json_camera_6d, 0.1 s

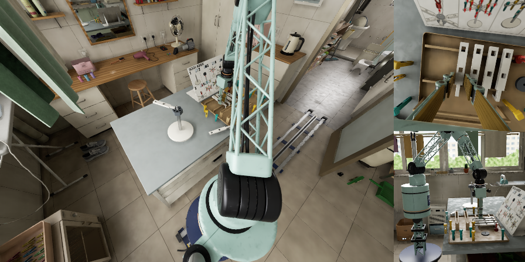R 221 -268 1160, 0 61 79, 78 -50 38, 33. Base. Camera 1643, 0 -61 -79
{"arm": {"position": [0.221, -0.268, 1.160], "rotation": [-0.625, -0.618, 0.478, 0.781, -0.496, 0.379], "gripper": 0.033}, "base": [0.000, 0.000, 0.000]}

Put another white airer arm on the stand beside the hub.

{"arm": {"position": [0.221, -0.268, 1.160], "rotation": [-0.625, -0.618, 0.478, 0.781, -0.497, 0.379], "gripper": 0.000}, "base": [0.000, 0.000, 0.000]}
